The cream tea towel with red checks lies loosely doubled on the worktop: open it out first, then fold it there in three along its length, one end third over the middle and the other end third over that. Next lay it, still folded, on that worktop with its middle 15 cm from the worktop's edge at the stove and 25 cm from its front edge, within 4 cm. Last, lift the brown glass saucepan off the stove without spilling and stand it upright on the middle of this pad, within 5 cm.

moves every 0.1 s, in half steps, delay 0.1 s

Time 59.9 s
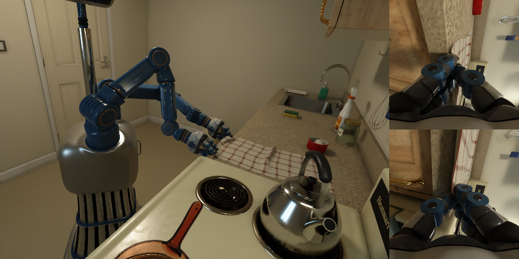C523 R525615456589530467528405489000t500495615i517508619m483508620e458528498 L551615500585530457527405487000t500504616i517495618m481496618e454586581

R494500501 L487498506497500494500t500528501i498473499m504472500
R494498501 L485498506497500494500t500524500m503474499
R496498501 L485498506497500494500t500514498m502483499
R496498501 L487498506497500492500t500508498
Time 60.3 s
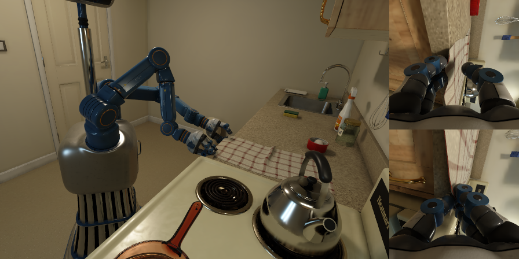C523 R525615456589530467528405489000t500495615i517508619m483508620e458527498 L548615501586527457524404489022t500524618i515479618m483480618e452590583

R494500501 L486502504497500492500t500504499i500495500
R494500501 L488504504497500492500
R494500499 L490504504497502492500
R494498499 L490508504495502493500
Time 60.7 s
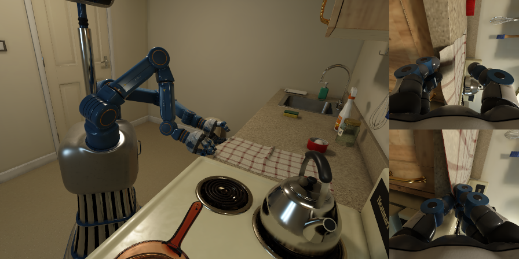C523 R524615457589530467528405489000t500495615i517508619m483508620e457527499 L545615502588520456518402491044t500534616i515468617m484467617e449596586

R494498501 L492512501495500491500
L492512503496500490500
R496500501 L494512503496500490500
R494500501 L494512503497500492500
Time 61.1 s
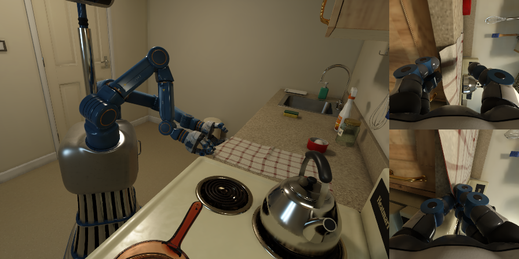C523 R523615457589530467528405489000t500495615i517508619m483508620e457527499 L543617503588514455513401494045t500535616i515467617m484467617e445606586

R494500501 L494512501497502492500
R494498501 L496508501497502494500
L498506498497500496500
hold
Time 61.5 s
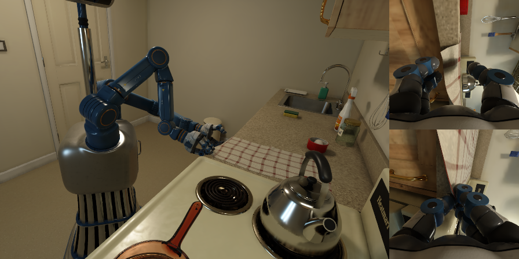C523 R522615457589530467528405489000t500495615i517508619m483508620e457527499 L542620503588508454507400496045t500535616i515467617m485467617e442613585

R498500498
hold
hold
hold
L508506497
